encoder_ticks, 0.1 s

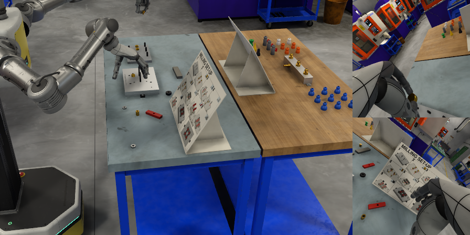R joints 56 74 -25 111 -109 90 -138, 581 -300 262, 0 0 -100, 100 0 0, 104, tips 9 -10 133, 25 112 135, 7 113 135, -11 113 131. L joints 73 69 -54 104 55 -101 86, 705 398 285, 4 4 -100, -73 -68 -5, 6, tips 17 -34 122, 18 -66 123, 7 -48 69, -11 -45 63. Torso joints 707. Base. Camera 514 -1835 1035, 14 83 -54, 99 -17 0
2688,2892,1764,3308,807,3074,482,104,9,-10,133,25,112,135,7,113,135,-11,113,131,2875,2831,1437,3230,2676,897,3028,6,17,-34,122,18,-66,123,7,-48,69,-11,-45,63,707,0,0,2048

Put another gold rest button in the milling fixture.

2688,2892,1764,3308,808,3075,482,104,9,-10,133,25,112,135,7,113,135,-11,113,131,2935,2755,1420,3209,2680,855,3043,0,17,-39,121,19,-61,122,7,-48,69,-11,-46,62,705,0,0,2048
